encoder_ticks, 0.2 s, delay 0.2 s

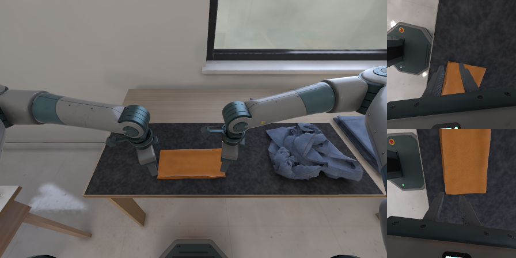R joints 88 33 -107 127 -102 77 17, 450 -122 86, 0 -1 -100, 98 -19 0, 42. L joints 84 40 -103 131 76 -80 24, 434 158 86, 0 0 -100, 93 36 0, 41. Torso joints 737. Base. Head 0 49. Camera 134 0 659, 66 0 -75, 0 -100 0
3055,2425,826,3493,883,2920,2237,42,3008,2503,876,3542,2907,1133,2326,41,737,0,0,2048,2048,2603

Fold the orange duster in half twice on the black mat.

3068,2349,849,3374,966,2949,2363,42,3003,2502,881,3547,2905,1128,2489,42,735,0,0,2048,2047,2603
